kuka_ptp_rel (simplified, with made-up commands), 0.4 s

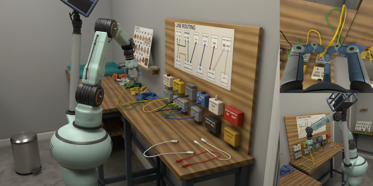R joints -49 16 98 -15 60 -12, 343 344 200, 12 -5 -99, 37 93 0, 8, tips 0 -14 132, 8 7 132, -7 8 131. Torso joints 280. Base. Camera -288 -1510 714, 33 90 -29, 94 -35 -2

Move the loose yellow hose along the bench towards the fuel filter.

PTP_REL {A1 3.70, A2 -0.78, A3 9.15, A4 6.02, A5 -6.86, A6 4.74}
GRIP(0.0)
SET_thumb({thumb_x 0.0, thumb_y -1.8, thumb_z 1.0})
SET_index({index_x 1.9, index_y 1.0, index_z 1.9})
SET_middle({middle_x -2.0, middle_y 1.1, middle_z 2.0})
